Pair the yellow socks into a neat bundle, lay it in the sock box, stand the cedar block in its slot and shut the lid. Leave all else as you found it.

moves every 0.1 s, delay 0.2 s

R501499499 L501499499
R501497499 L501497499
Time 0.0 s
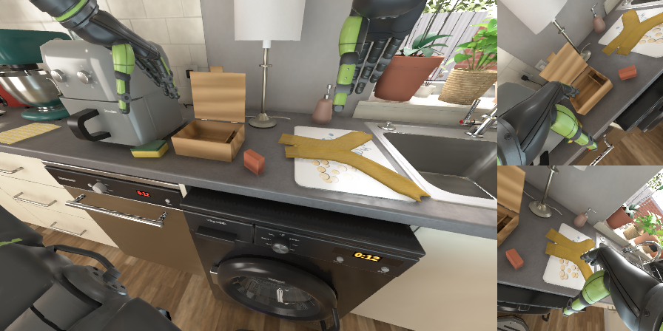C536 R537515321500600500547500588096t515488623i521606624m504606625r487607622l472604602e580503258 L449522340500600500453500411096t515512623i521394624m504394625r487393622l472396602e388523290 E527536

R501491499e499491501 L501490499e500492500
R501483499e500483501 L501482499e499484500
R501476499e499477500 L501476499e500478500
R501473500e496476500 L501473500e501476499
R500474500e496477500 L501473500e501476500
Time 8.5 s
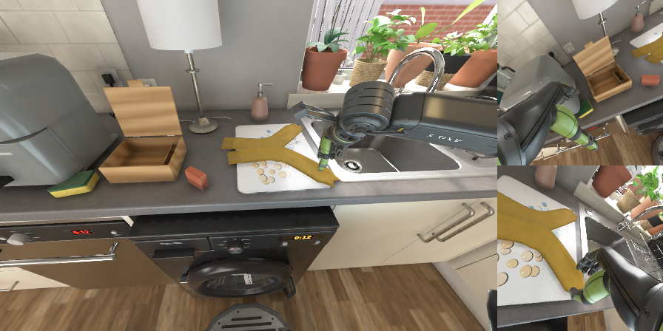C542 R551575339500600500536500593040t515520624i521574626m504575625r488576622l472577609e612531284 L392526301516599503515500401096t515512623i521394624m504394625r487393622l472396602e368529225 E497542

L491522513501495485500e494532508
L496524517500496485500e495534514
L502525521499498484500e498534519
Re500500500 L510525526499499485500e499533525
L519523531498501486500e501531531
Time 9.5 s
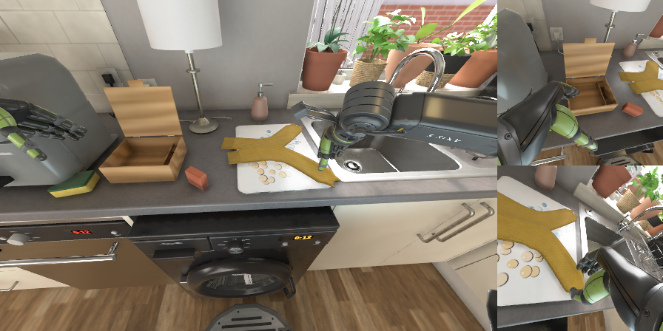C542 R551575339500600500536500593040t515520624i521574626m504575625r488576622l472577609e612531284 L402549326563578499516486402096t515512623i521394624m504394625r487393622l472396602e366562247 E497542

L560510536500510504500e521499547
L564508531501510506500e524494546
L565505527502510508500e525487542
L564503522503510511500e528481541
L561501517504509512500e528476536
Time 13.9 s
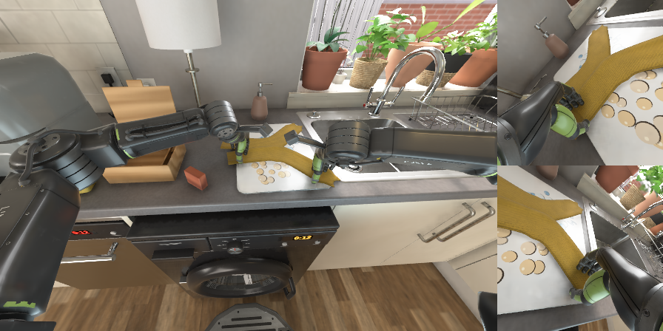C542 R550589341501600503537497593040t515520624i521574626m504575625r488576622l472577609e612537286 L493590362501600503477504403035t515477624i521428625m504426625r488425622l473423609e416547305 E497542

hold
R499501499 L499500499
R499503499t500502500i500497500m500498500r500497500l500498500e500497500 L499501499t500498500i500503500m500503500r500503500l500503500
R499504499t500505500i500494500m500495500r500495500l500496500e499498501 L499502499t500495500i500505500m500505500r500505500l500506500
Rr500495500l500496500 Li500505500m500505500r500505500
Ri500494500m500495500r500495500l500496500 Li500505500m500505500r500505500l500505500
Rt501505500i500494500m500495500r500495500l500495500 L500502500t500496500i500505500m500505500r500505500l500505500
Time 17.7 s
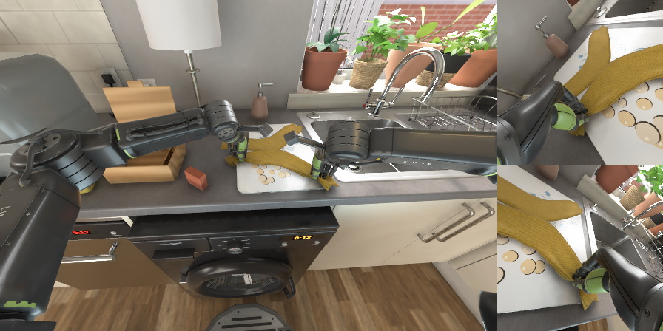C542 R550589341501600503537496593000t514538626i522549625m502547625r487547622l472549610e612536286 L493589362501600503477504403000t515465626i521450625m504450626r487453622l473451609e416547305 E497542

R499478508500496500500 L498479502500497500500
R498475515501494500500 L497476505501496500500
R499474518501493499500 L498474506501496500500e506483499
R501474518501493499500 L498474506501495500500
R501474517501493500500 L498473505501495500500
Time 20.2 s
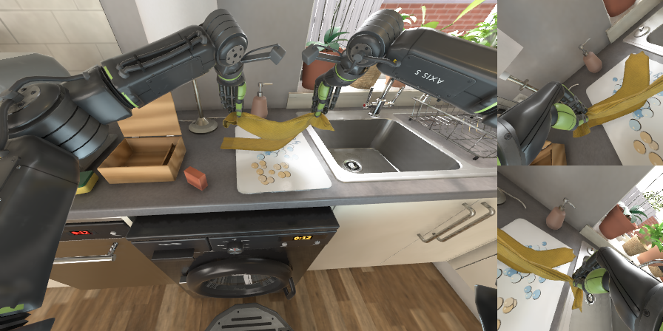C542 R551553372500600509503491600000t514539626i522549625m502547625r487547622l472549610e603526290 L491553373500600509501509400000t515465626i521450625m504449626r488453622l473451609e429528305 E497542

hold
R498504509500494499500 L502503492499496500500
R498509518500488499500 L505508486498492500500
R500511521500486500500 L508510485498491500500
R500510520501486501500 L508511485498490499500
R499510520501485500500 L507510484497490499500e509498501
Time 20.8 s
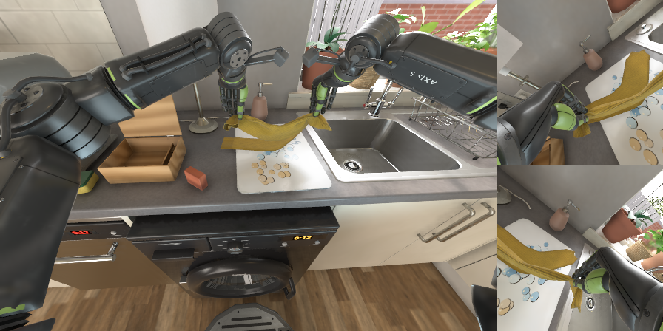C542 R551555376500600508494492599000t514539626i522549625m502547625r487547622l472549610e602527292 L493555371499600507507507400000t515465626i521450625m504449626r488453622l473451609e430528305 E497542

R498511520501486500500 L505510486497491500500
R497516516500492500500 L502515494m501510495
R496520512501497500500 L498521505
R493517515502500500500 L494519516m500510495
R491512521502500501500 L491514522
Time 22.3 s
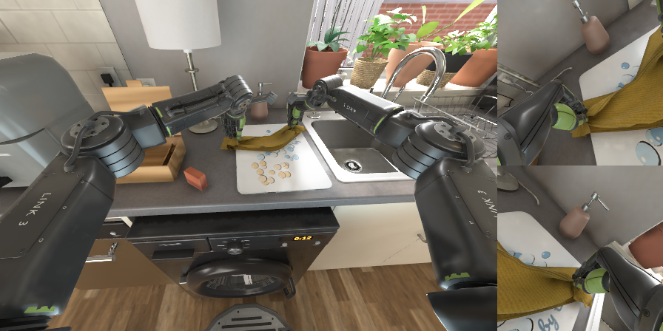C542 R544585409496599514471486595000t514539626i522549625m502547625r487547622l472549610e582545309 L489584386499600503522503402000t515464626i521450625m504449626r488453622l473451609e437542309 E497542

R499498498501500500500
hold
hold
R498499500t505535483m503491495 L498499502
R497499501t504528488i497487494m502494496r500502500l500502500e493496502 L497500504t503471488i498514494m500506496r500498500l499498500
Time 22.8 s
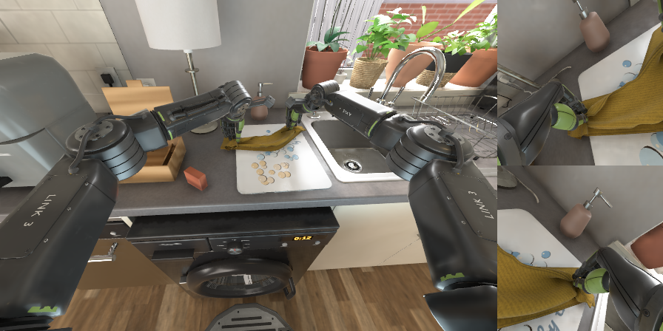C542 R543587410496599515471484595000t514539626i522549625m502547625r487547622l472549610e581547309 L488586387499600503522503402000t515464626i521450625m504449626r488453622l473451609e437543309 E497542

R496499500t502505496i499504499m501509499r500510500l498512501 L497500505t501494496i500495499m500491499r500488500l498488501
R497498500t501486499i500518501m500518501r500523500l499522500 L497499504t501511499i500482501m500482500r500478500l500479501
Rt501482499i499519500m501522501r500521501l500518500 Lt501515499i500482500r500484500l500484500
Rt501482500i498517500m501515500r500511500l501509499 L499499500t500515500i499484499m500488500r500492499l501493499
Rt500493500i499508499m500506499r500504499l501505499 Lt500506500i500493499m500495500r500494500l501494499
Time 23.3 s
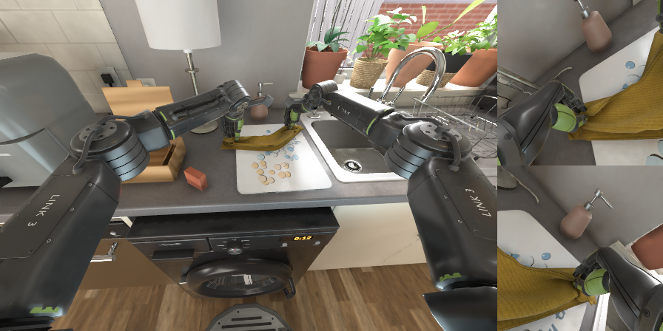C542 R542587411496599515471484595003t515538624i522555625m504557625r487558622l471561610e579545310 L487587390499600503522503402007t515464624i521443626m504440625r487441622l471439610e438544309 E497542

Ri500502500 Lt500501500i500498500
Rt500501500
Lt500499500r500499500
Rt500499500i500501500m500501500r500502500l500502500 Lt500501500i500499500m500499500r500499500l500499500
R499496499i500502500 L499494500i500498500m500498500r500498500l500498500
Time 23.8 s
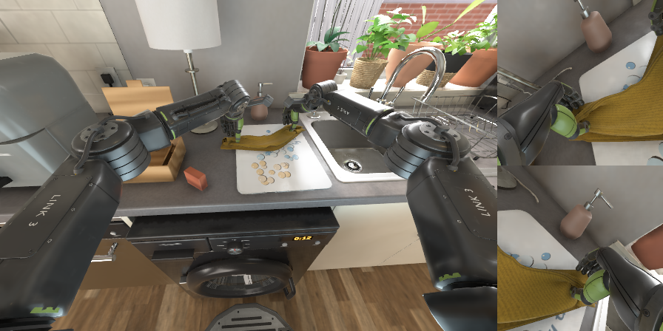C542 R542587411496599515471484595033t515523624i521571625m504571625r487571621l472573609e579545310 L487587390499600503522503402033t515477624i521429625m504429626r487429622l473427609e438544309 E497542

R499495499m500501500 L498488503
L498488503
L498493501
hold
hold
hold
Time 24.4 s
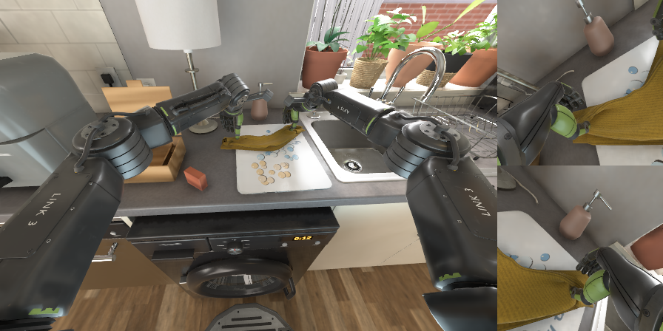C542 R543586411496599515471484595036t515522624i521573626m504572625r487573621l472575609e579545310 L487583391499600503522503402036t515478624i521427626m504427626r487427622l473425609e440542309 E497542

hold
R499498498
hold
R499498498
R499498498
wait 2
R499489498503505500500 L499482495t500504500i500497500m500497500r500497500l500497500
R500480496506509501500t500494500i500506500m500506500r500506500l500506500 L496467491t500506500i500495500m500495500r500494500l500494500
R503479489504508501500t500486500i500513500m500514500r500513500l501511500 L487467480500503499500t500517500i500483500m500484500r500486500l500487500
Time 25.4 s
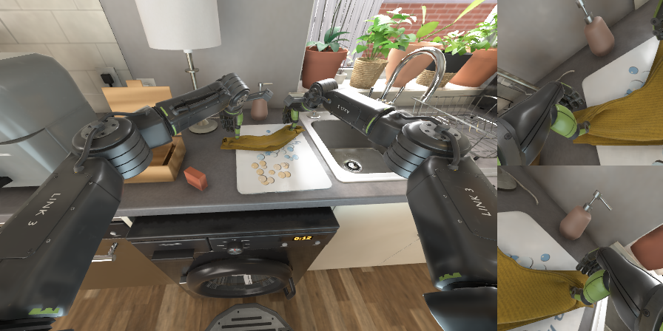C542 R542586411496599515472484595036t515522624i521573626m504572625r487573621l472575609e579545310 L487583391499600503522503402037t515479624i521427626m504427626r487427622l473425609e440542309 E497542

R506485484500506500500m500512500r500512500 L478479470499506499500t500526500i500474500m500474500r500476500l500480497e457489492
R507488482498505500500l501505500 L472484466499508500500t500524499i500475498m500475499r500479500l500481494
R507488482497505500500 L472485465499508500500t500516498m500484499r500486499
R509488483497505499500l500501500 L474485464498508499500r500492499l500493496
R509488483497505499500l500502500 L473485463498508500500r500494500
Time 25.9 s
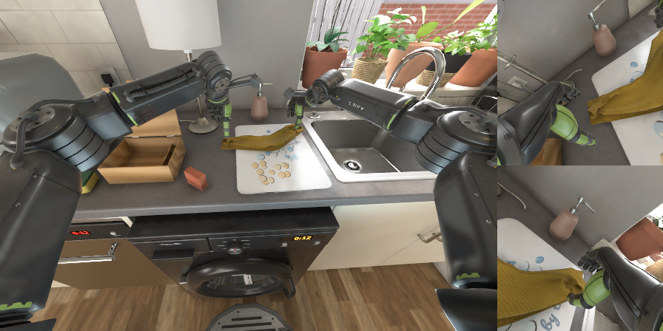C542 R545577405497598519485481597062t515508624i521585626m504586625r487586621l473586609e587539306 L478570379500600503513503401095t515508624i521397625m504398625r487400622l472401605e424536306 E497542

R509488483498505500500 L472485464498509500500r500497500l500498499
R508489483498505500500l500501500 L474486467498508500500l500501501e466497480
R505493489 L484492479499505500500l500501501e480497487
L494497492l500499500
R500500499499500500500
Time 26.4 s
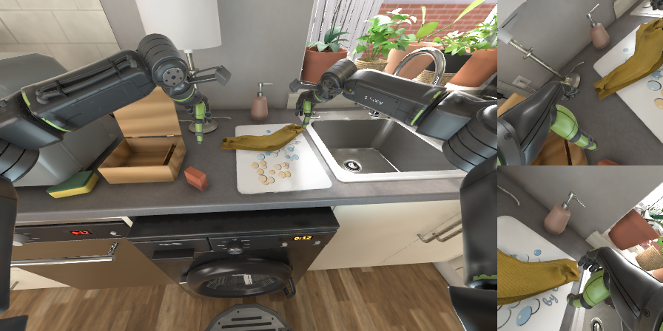C542 R550572397499599515494485599063t515507624i521585626m504586625r487586621l473588609e593534301 L464562361500600501499501400096t515512623i521394624m504394625r487394622l472397603e402534296 E497542

hold
hold
hold
R502498498 B500500501
R506498497500501500500 B500500504
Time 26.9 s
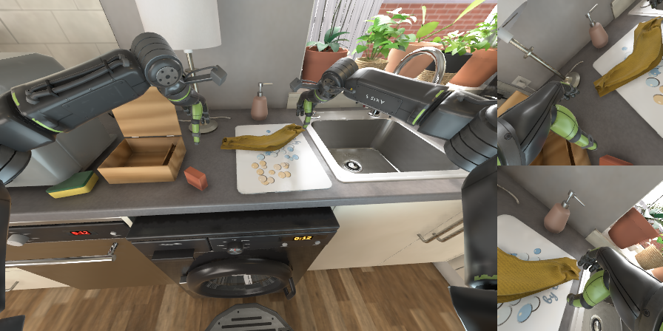C542 R550572396499599514494486599063t515507624i521585626m504586625r487586621l473588609e593533301 L463562361500600500498500400096t515512623i521394624m504394625r487394622l472397603e400534295 E497542

R509499496500502500500 L500499499 B500500508
R512499495500502500500 B500500511
R515499494500503500500 B500500513
R518498493500503500500 B500500515
R521498491500504499500 B500500517
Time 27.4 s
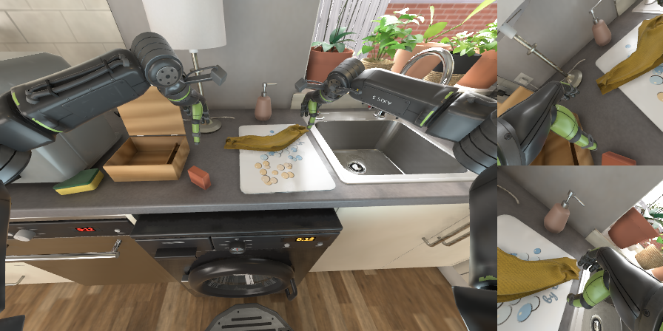C542 R555572395500599514497486599063t515507624i521585626m504586625r487586621l473588609e596533299 L464562361500600500498500400096t515512623i521394624m504394625r487394622l472397603e401534295 E497542

R523498490500504499500 B500500519
R524499489500504500500 B500500521
R526499489500504500500 B500500522
R527499488500505500500 B500500523
R526499487500505500500 B500500523
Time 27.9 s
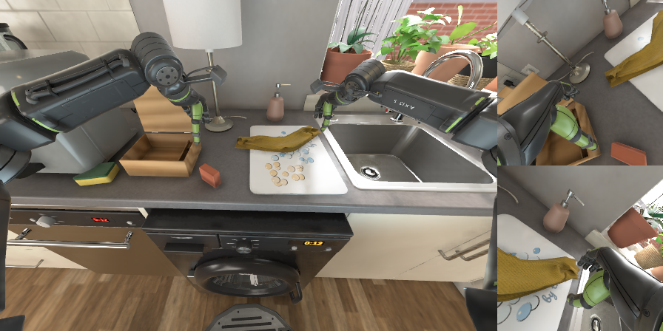C542 R567571391501599514504486599063t515507624i521585626m504586625r487586621l473588609e604534293 L464562361500600500498500400096t515512623i521394624m504394625r487394622l472397603e401534296 E497542

R525499487500505500500 B500500523
R525498487500504500500 B500500522
R523498487500504500500 B500500521
R522499487500504500500 B500500520
R519499488500504500500 B500500518
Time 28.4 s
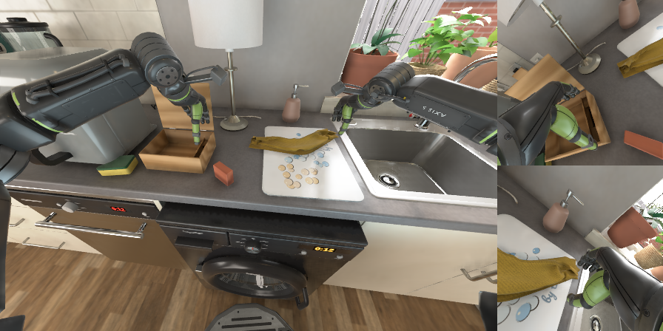C542 R582571384502599514513486598063t515507624i521585626m504586625r487586621l473588609e612536285 L464562361500600500498500400096t515512623i521394624m504394625r487394622l472397603e401534296 E497542

R517499489500503500500 B500500516
R514498490500503500500 B500500514
R511498492 B500500512
R508498493500502499500 B500500509
R505499495 B500500505
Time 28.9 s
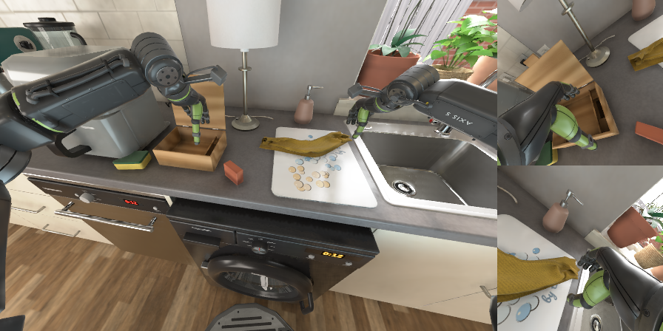C542 R591571379503599514519485597063t515507624i521585626m504586625r487586621l473588609e617537278 L464562361500600500498500400096t515512623i521394624m504394625r487394622l472397603e401534295 E497542

hold
hold
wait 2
E496499
E480497
E459493
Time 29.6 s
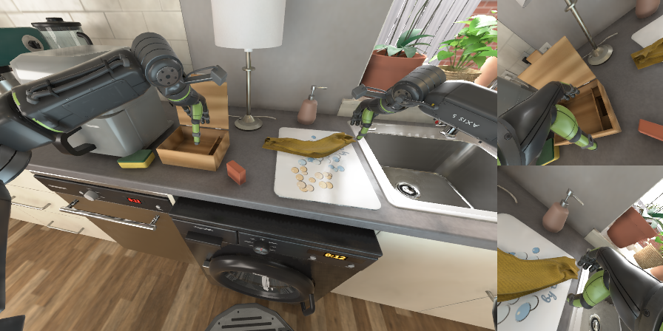C542 R593572377504599514520485597063t515507624i521585626m504586625r487586621l473588609e618538277 L464562361500600500498500400096t515512623i521394624m504394625r487394622l472397603e400534295 E497542

E446492
E455493
hold
hold
hold
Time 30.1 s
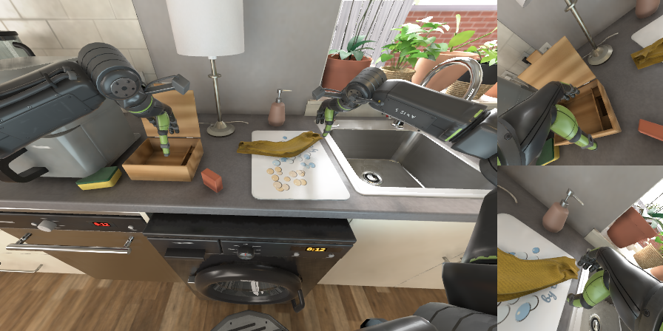C540 R564572392501599515502485599063t515507624i521585626m504586625r487586621l473588609e607539298 L440563352500600500517500401096t515512623i521394624m504394625r487394622l472397603e390534275 E486540

hold
hold
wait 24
R497500498500499501500
R493503498500498503500
R489506498499498506500
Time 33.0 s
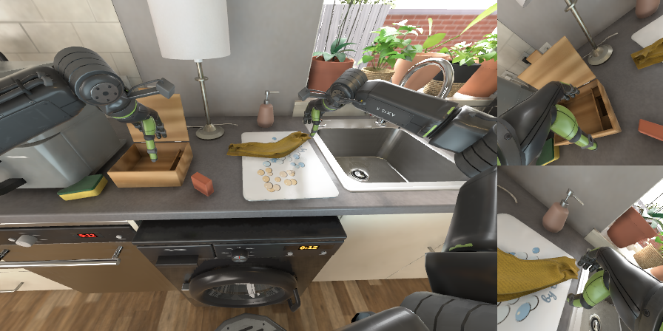C540 R558572395500599515498485599063t515507624i521585626m504586625r487586621l473588609e604539302 L435563349500600500520500402096t515512623i521394624m504394625r487394622l472397603e388535271 E484540

R485508498499497508500
R481510498499496510500
R477511497499495512500e500505501
R475513496498495514500e499504502
R473512495498496516500e500506501
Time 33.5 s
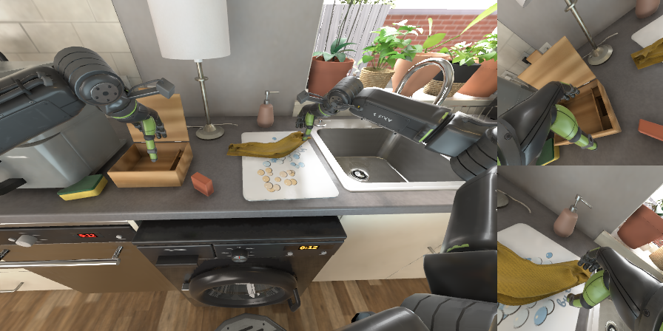C540 R549577394486598513494486599063t515507624i521585626m504586625r487586621l473588609e605541303 L435563349500600500520500402096t515512623i521394624m504394625r487394622l472397603e388535271 E484540

R471512494498496518500e500509502
R471512493498497521500e501510501
R470509494497498524500e501508500
R471507494497500525500
R473502496497502527500
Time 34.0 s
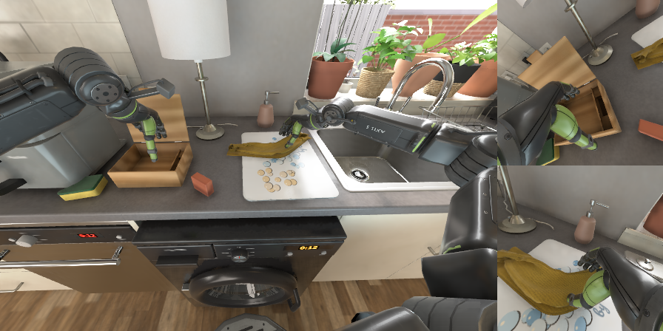C540 R533584392453588507491488599063t515507624i521585626m504586625r487586621l473588609e605545303 L435563349500600500520500402096t515512623i521394624m504394625r487393622l472397603e388535271 E484540

R476499499496505530500e500512501
R480493503495508533500e498510503
R484486508493511536500e496508503
R489479515492515539500
R494471522490518542500
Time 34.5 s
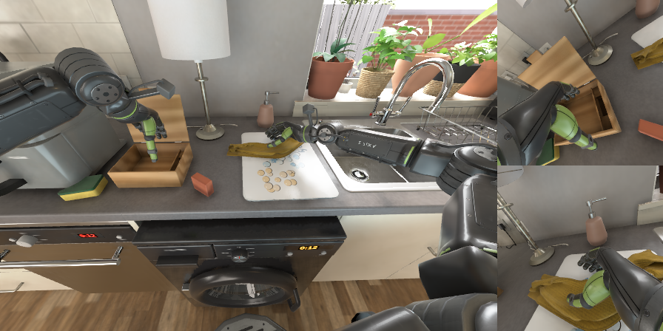C540 R519583392414550508505494600063t515507624i521585626m504586625r487586621l473588609e605551304 L435563349500600500520500402096t515512623i521394624m504394625r487393622l472397603e388535271 E484540

R500463528487520547500
R505459532485521550500
R509458534484521552500
R512459534483520554500e477497518
R514463532483519555500e473492518 Le500500500
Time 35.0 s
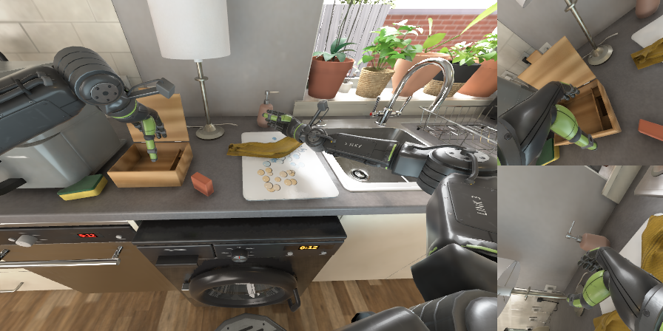C540 R519562408411475538529534590063t515508624i521586626m504586625r487586621l473588609e600554308 L435563349500600500520500402096t515512623i521394624m504394625r487393622l472397603e388535271 E484540

R515468529483519556500e471491518 Le500501500
R516477524483518556500e471492516
R517486519483518555500e472492514
R519496514483520554500e472489512
R520507508483521551500e475491510
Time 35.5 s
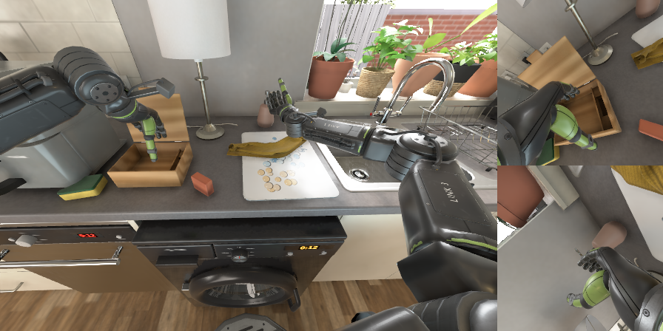C540 R531545426485435575496576565063t515508624i521586626m504586625r487586621l473588609e587551317 L435563349500600500520500402096t515512623i521394624m504394625r487393622l472397603e388535271 E484540

R521515503483521547500e479494508
R523521499483521545500e483491506
R524526496482522542500e487493503
R524525492482521539500e491496503
R522526489482520537500e495497501
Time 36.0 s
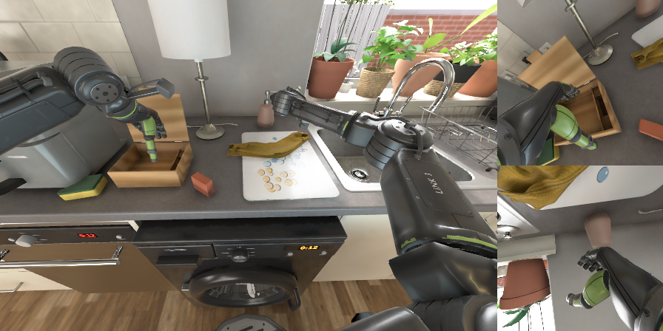C540 R545555429560483578450568553063t515508624i521586626m504586625r487586621l473588609e576546322 L435563349500600500520500402096t515512623i521394624m504394625r487393622l472397603e388534271 E484540

R521526488483519535500e497498501
R518522487484518534500e499498500
R515520486485517533500e501498500
R511516486486516532500e501499500
R508512487488514530500e503499499
